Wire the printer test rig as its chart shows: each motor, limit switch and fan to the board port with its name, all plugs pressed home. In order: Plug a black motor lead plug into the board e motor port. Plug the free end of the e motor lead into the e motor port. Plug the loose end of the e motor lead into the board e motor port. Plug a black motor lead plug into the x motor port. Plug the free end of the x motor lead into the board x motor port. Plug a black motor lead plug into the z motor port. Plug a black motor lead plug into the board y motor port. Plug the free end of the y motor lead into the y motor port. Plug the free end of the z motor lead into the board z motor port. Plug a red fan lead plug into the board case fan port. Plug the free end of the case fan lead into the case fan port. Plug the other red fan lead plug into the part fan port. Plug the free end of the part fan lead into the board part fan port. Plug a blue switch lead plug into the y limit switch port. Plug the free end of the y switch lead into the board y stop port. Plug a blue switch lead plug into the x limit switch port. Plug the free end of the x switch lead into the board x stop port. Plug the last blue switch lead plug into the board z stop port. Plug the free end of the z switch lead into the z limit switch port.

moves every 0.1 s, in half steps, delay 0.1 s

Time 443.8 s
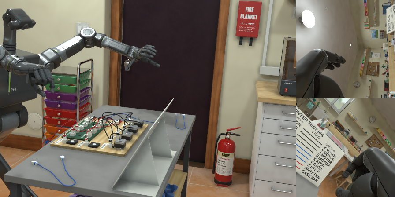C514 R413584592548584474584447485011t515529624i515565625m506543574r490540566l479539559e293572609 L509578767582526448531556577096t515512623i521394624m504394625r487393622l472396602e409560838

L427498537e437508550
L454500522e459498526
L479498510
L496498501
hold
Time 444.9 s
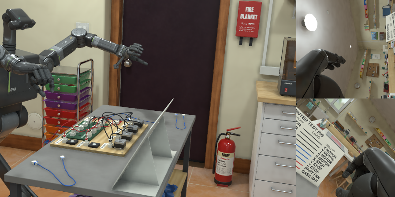C514 R413584593548584474583447485011t515529624i515565625m506543574r490540566l479539559e293572609 L494578775581526448532556577096t515512623i521394624m504394625r487393622l472396602e396563850

Le501560521
Le503558517
Le503558514
Le508554509
Le508552506
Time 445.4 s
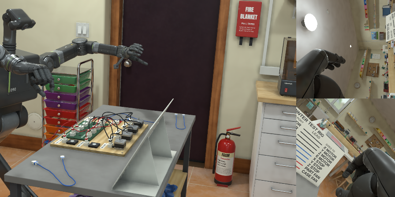C514 R413584593548584474584447485011t515529624i515565625m506543574r490540566l479539559e293572609 L494578775581526448532556577096t515512623i521394624m504394625r487393622l472396602e397578855

Le507550504
Le506550503
Le510546499
Le508536500
hold
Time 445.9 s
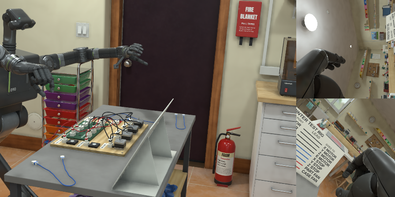C514 R413584593548584474584447485011t515529624i515565625m506543574r490540566l479539559e293572608 L494578775581526448532556577096t515512623i521394624m504394625r487393622l472396602e399590856

hold
hold
L497516500
L500536500
L500564500
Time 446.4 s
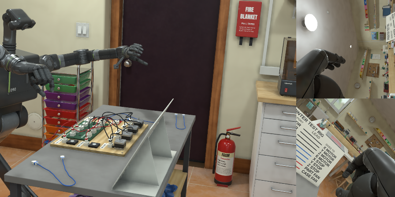C514 R413584593548584474583447485011t515529624i515565625m506543574r490540566l479539559e293572609 L494579775581526448532556577096t515512623i521394624m504394625r487393622l472396602e399591856

L500584500
L500580500
L500558500
L499532499
hold
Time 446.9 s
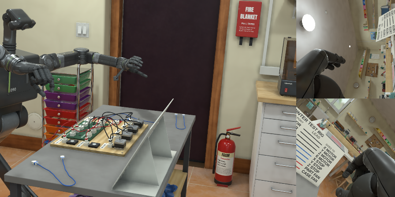C514 R413584593548584474584447485011t515529624i515565625m506543574r490540566l479539559e293572608 L495596775581526448532556577096t515512623i521394624m504394625r487393622l472396602e398591856

hold
hold
hold
Li499500500m500507500r500502500
Li497500500m500533494r500520501l501508504
Li495500500m501556473r501552487l503537506
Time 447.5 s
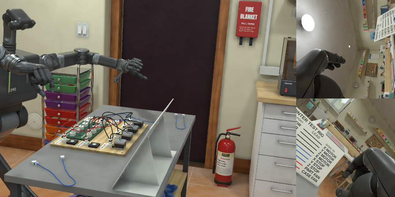C514 R413584593548584474583447485011t515529624i515565625m506543574r490540566l479539559e293572609 L495598775581526448532556577096t515512623i521394624m504398625r487395622l472396602e398591856

Li495500500m502552456r502563458l507561486
Lm502530460r502544447l507556457
Lm501509477r502516459l505528452
Lm500502492r501502485l501504470
Lm500501494r500500498l500500493
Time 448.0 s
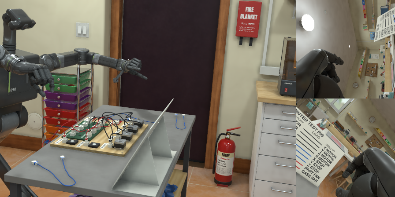C514 R413584593548584474583447485011t515529624i515565625m506543574r490540566l479539559e293572609 L495598775581526448532556577072t515512623i515395624m506456579r490460570l479462565e398591856

Lm500500496r500500498l500500498
Lr500500498l500500498 B500499501
Lr500500498l500500498 B500493506
Lr500500498l500500499 B501484515
B501474524
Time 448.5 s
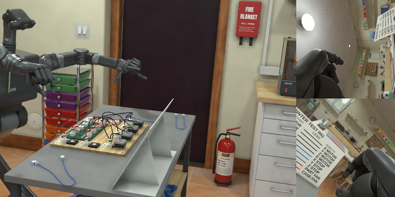C514 R415584593549584474584447486011t515529624i515565625m506543574r490540566l479539559e293572608 L494598776582526449531556577072t515512623i515395624m506456575r490460568l479461560e397591856

B502465532
B503456539
B504448547
B504443553
B505437558
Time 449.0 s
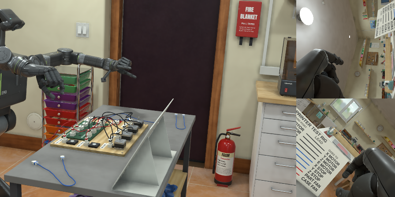C514 R425584586552584482585447497011t515529624i515565625m506543574r490540566l479539559e302572587 L479598778588526460520556581072t515512623i515395624m506456575r490460566l479461560e375591846

B506433561
B507430564
B507431564
B506430565
B506433562
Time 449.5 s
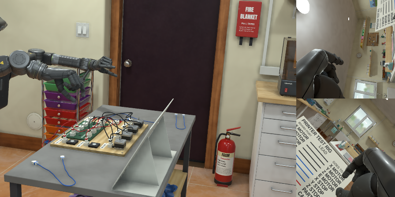C514 R443584580554584493583447515011t515529624i515565625m506543574r490540566l479539559e325572553 L457598779594526479503556583072t515512623i515395624m506456575r490460566l479461560e338591822

B505435559
B505440555
B504446549
B504452544
B503460537
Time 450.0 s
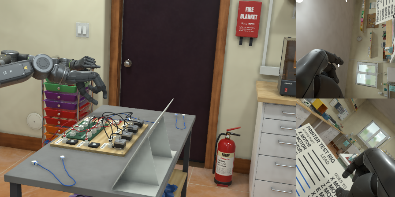C514 R464584577555584505578447533011t515529624i515565625m506543574r490540566l479539559e352572527 L433598774597526501485556582072t515512623i515395624m506456575r490460566l479461560e310591793

B502469529
B501479520
B500489510
hold
hold
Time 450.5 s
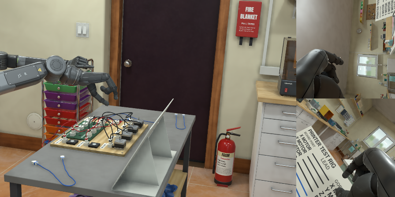C514 R472584578554584509575447539011t515529624i515565625m506543574r490540566l479539559e367572518 L425598772596526508478556580072t515512623i515395624m506456575r490460566l479461560e299591778

hold
hold
hold
hold
hold
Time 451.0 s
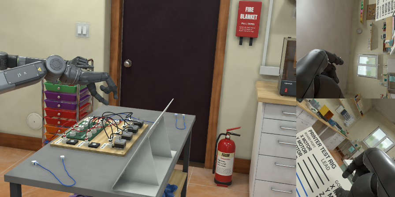C514 R472584578554584509575447539011t515529624i515565625m506543574r490540566l479539559e366572518 L425598772596526508478556580072t515512623i515395624m506456575r490460566l479461560e299591778

hold
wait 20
L511502492t500498501i500506502
L527506482501500501500t500493502i500513502
L549514470504500504500t500488501i500516501
L564518463508502506500t500487501i500512500
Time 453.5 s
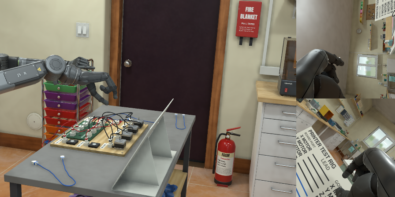C514 R471584578554584509575447539011t515529624i515565625m506543574r490540566l479539559e366572518 L428599771596526508478555580067t515510624i515400625m506456575r490460566l479461560e301596778

L577522456513502510500t500490500i500510500
L581526452518504516500i500511500
R499498499 L581534449522506520500i500512500
L576542452528508523500t500498498i500511500
L570550454532508527500t500492499i500512500
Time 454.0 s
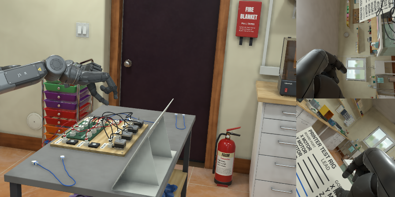C514 R472584578554584509575447539011t515529624i515565625m506543574r490540566l479539559e366572518 L447606760593535509476543587042t515496625i515421626m506456575r490460566l479461560e321608777

L564554460532510530500t500490500i500505500
L559560463529512530500t500489500i500506500
L556566463529514530500t500489500i500504500
L550572468525514526500t500489500
L547580471521512522500
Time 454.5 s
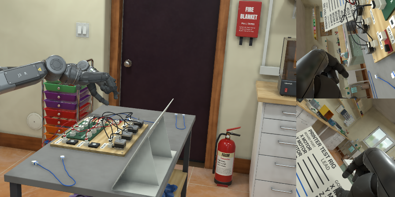C514 R472584578554584509575447539011t515529624i515565625m506543574r490540566l479539559e366572518 L463621750583554512478512597025t515484624i515431626m506456575r490460566l479461560e344605771

L539584477513506513500t500490498i501512497m500500498r500500498l500500499
L529580481506502506500t500499500i499500500m500500499r500500499l501500500
L517566489t500497499i500503499
L510544496t500500501i499494501m500500501r500500501l500500501
L504520499
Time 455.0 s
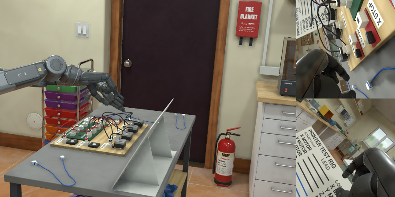C514 R472584578554584509575447539011t515529624i515565625m506543574r490540566l479539559e366572517 L473642744577562513483500599013t515474624i515437625m506456573r490460565l479461559e357610762

L500506500
hold
hold
L507508504
L517520506500502500500
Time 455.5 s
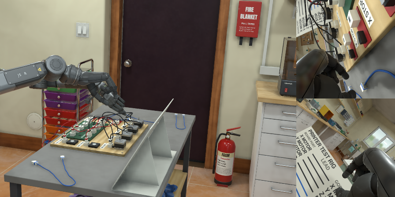C514 R472584578554584509575447539011t515529624i515565625m506543574r490540566l479539559e366572517 L474645744577562513483500599013t515473624i515434625m506456574r490460566l478461560e358612761

L524532507
L524534507
L515530504501502499500
L507520502
hold
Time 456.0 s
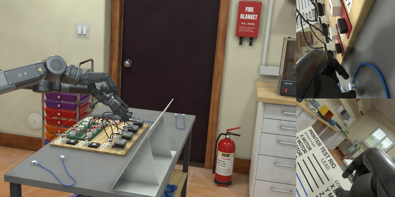C514 R472584578554584509575447539011t515529624i515565625m506543574r490540566l479539559e366572517 L479653745578562512485500599013t515473624i515434625m506456574r490460566l478461560e364615755

hold
L497500503t500496500i500502500
L499500501t500494500i500504500
Lt500494500i500505500
Lt500495500i500505500
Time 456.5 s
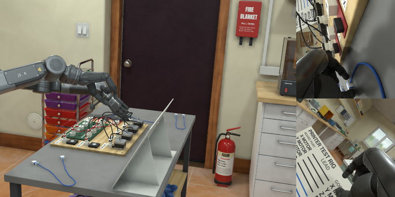C514 R472584578554584509575447539011t515529624i515565625m506543574r490540566l479539559e366572517 L479654745578561512485500599008t515469625i515435626m506456574r490460566l478461560e364616754

Lt501495500i501506500
Lt501495500i501506500
Lt500497500
L499490501t500496498i501506498r500500499l501500499
L499478501t501492497i502510496m500500497r500500497l501500497
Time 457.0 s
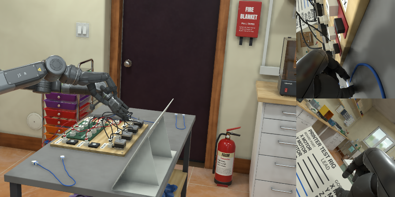C514 R472584578554584509575447539011t515529624i515565625m506543574r490540566l479539559e366572517 L479653745578561512485500599003t515466625i515438627m506456574r490460566l478461560e364616754

L499454501t501491496
L497438500t501494498i501505498m500500497r500500497
L497436500499500499500i500504499m500500497r500500497l500500497
L497452500t500495499m500500497l500499498
L497474500m500500497r500499498
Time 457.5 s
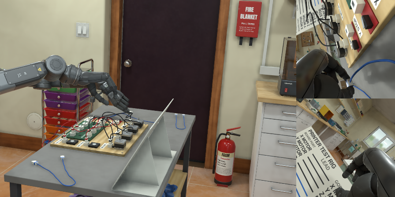C514 R472584578554584509575447539011t515529624i515565625m506543574r490540566l479539559e366572517 L479642745578561512485500599003t515466624i516439626m506456570r490460562l479461556e364611756

Ll500499499
hold
hold
hold
L484478501
L470454501e473474529
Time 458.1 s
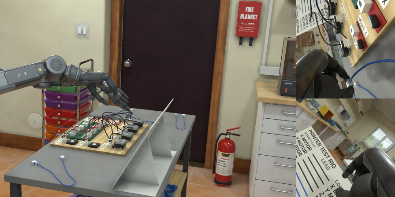C514 R472584578554584509575447539011t515529624i515565625m506543574r490540566l479539559e366572517 L479640745578561512485500599003t515466624i515439626m506456568r490459561l478460555e364610757

L449420502
L436398500501502501500
L438394499514514503500t501495499
L449404496530528508500t501494498i501506498m500500499r500499499
L463422494542540512500t501492498i501507498m500500498r500499498l500499499
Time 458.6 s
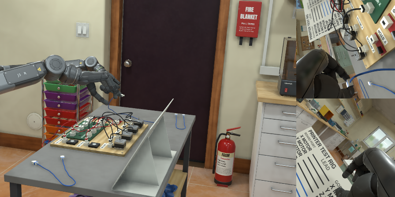C514 R471584578554584509575447539011t515529624i515565625m506543574r490540566l479539559e366572517 L466619746578561511491494599003t515466624i515439626m506456568r490459561l478460554e353600766

L478438491549548514500i501508498m500500497l500499498
L486450488555554514500t501491497i501509497m500500497r500499498
L489458486556556512500t502490497i502510497m500500497r500499498l500499498
L490466484556556512500m500499498
L492472480556556512500m500499498r499499498
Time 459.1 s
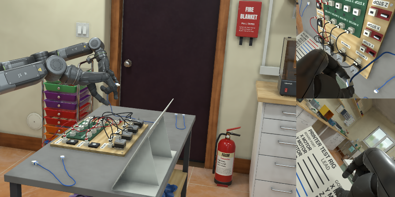C514 R472584578554584509575447539011t515529624i515565625m506543574r490540566l479539559e366572518 L461605743576565506533453582002t515465624i516440626m506456564r490458558l478458552e362586759

L492476474555558511500t501490497
L492482472554558509500
L491488470554558509500
L489492469554558509500
L488494467554558507500
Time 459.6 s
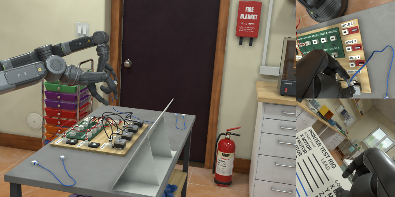C514 R472584578554584509575447539011t515529624i515565625m506543574r490540566l479539559e366572517 L459601736572569501567430526003t516465624i516440626m506455563r490457556l478458552e371575748

L489496466552560505500
L491500467549560505500
L491506470549560505500
L491512473549560502500
L491518473548560501500
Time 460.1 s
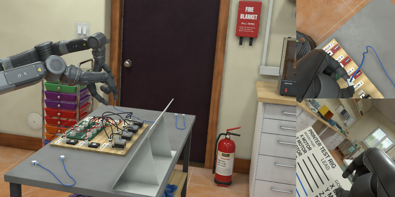C514 R472584578554584509575447539011t515529624i515565625m506543574r490540566l479539559e366572517 L457602728569573496567435464003t516465624i516440626m506455563r490457556l478458552e372571745

L492524477548560501500
L493528482548562501500e487494513
L496532487547562499500
L497538489545562498500
L500548492542562498500
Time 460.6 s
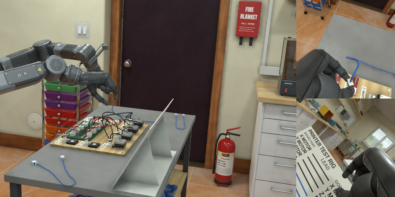C514 R472584578554584509575447539011t515529624i515565625m506543574r490540566l479539559e366572517 L456609722565576491527466410003t516465624i516440626m506455563r490457556l478458552e369570748

L506556494542560498500
L517572497535552496500t501491497i501508497l500500499
L525586498527540496500t501490497i501509497
L533596499516524499500i501510497
L535590499
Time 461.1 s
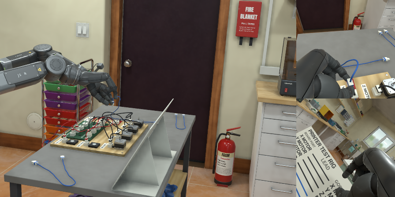C514 R472584578554584509575447539011t515529624i515565625m506543574r490540566l479539559e366572517 L460628720561578487483497402003t516465624i516440625m506455563r490457556l478458551e367576752

L528566500
L517538503
L506516503
Lt501493498i501507498
Lt500496499i500505499m500501502r500500501l501501501
